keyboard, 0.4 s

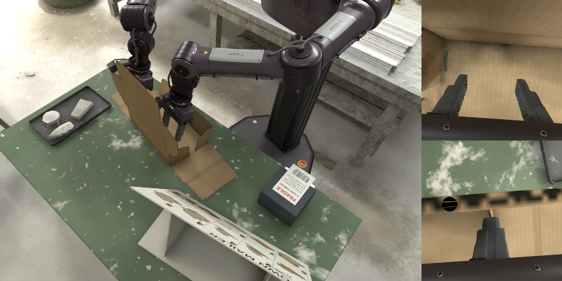R -236 785 743, -22 96 -19, -64 0 77, 0. L -107 810 634, -25 95 -20, -63 0 78, 60. Base. Camera 1690, 2 80 59, 100 -3 0

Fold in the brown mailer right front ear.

R> d1 r1 L> d55 r44 s24 k2 j3 x1
